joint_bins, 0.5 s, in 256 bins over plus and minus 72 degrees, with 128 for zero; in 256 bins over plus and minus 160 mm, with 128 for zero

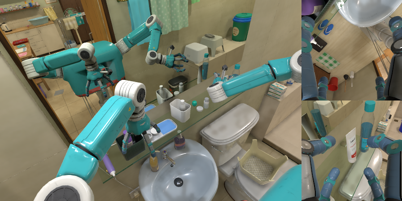R joints 118 63 -123 105 54 -95 -101, 547 -448 169, 46 -82 -33, -72 -13 -68, 65, tips 0 -40 123, 38 0 123, 0 38 123, -38 0 123. L joints 113 39 -79 75 -64 98 -29, 475 90 192, 0 0 -100, 0 -100 0, 126, tips 0 73 123, 73 0 123, 0 -73 123, -73 0 123. Torso joints 606. Camera 103 229 679, 69 -37 -62, -55 -83 -12

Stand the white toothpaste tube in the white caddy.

128 128 127 128 125 129 127 140 128 128 128 128 128 128 128 128 128 128 128 128 128 128 128 128 128 128 128 255 128 128 128 128 128 128 128 128 128 128 128 128 128
